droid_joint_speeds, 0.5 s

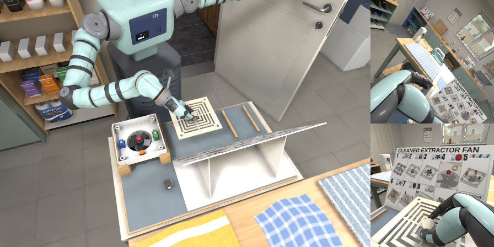R joints 59 54 -39 110 65 -67 111, 584 -96 1005, 16 69 -70, 97 -23 1, 9, tips 12 25 104, 13 56 105, 6 37 53. L joints 19 84 36 93 -88 83 -121, 467 415 1278, 31 -95 -10, -86 -32 40, 81, tips 13 10 103, 18 -89 104, 3 -89 105. Torso joints 220. Base. Camera 984 -410 1630, -49 34 -80, 58 82 -1

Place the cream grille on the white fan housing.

[-0.42, 0.71, 0.35, 0.19, 0.51, 0.43, -0.51, 1.00, 0.000, 0.000, 0.000, 0.000, 0.000, 0.000, 0.000, 0.000, 0.000, 0.00, 0.00, 0.00, 0.00, 0.00, 0.00, 0.00, 0.00, 0.000, 0.000, 0.000, 0.000, 0.000, 0.000, 0.000, 0.000, 0.000, 0.000, 0.000, 0.000, 0.000]
